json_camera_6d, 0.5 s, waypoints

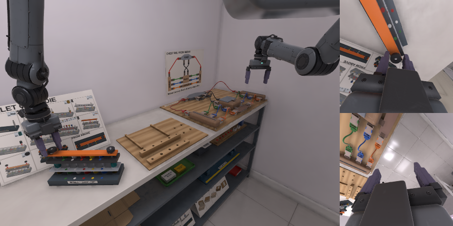R 506 -186 969, 2 92 40, 100 1 -8, 94. L -433 132 605, 2 92 40, -56 34 -75, 39. Base. Camera 490, -2 -92 -40
{"right": {"position": [0.506, -0.186, 0.969], "rotation": [0.075, -0.403, 0.912, 0.997, 0.010, -0.078], "gripper": 0.094}, "left": {"position": [-0.433, 0.132, 0.605], "rotation": [0.828, 0.207, -0.521, -0.560, 0.345, -0.753], "gripper": 0.039}, "base": [0.000, 0.000, 0.000]}

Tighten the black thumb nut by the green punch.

{"right": {"position": [0.506, -0.186, 0.969], "rotation": [0.075, -0.403, 0.912, 0.997, 0.010, -0.077], "gripper": 0.094}, "left": {"position": [-0.433, 0.131, 0.605], "rotation": [0.904, -0.192, 0.381, 0.426, 0.356, -0.832], "gripper": 0.039}, "base": [0.000, 0.000, 0.000]}
